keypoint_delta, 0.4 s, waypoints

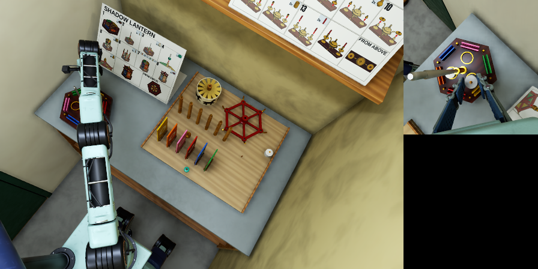R -355 1220 612, -21 97 -13, -47 1 88, 34. Base. Camera 1321, 11 93 34, 99 -12 0

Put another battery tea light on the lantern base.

R501520501484501531516499471 B500500500
